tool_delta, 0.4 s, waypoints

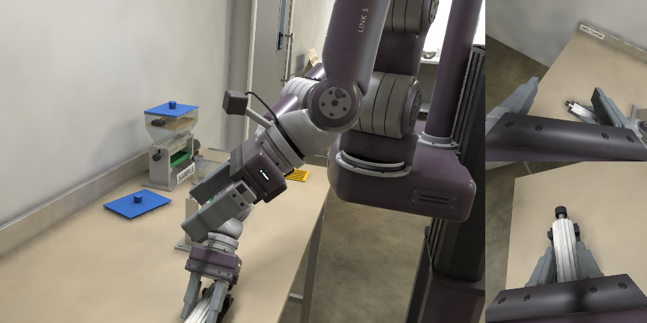R -49 536 633, -22 72 -66, -95 1 32, 39. L -44 254 510, -74 67 -2, -2 1 100, 94. Base. Camera 570, 2 34 94, 100 -6 0

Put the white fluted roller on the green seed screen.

R536501458500500500461 L500500501500500500500 B500500500
